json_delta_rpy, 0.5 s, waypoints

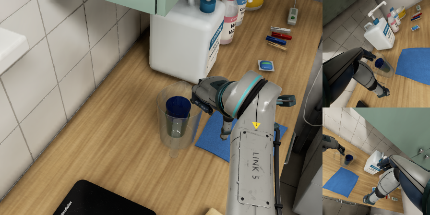R 480 -138 431, 0 0 -100, 99 12 0, 93, tips 15 -10 122, 21 103 119, 4 105 123, -13 105 119, -28 101 98. L 547 92 216, 11 -7 -99, -87 48 -13, 93, tips 15 10 122, 24 -103 119, 6 -105 123, -9 -32 78, -18 -32 70. Camera 285 568 812, 44 -50 -74, -73 -68 3

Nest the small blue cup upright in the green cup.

{"done": true}
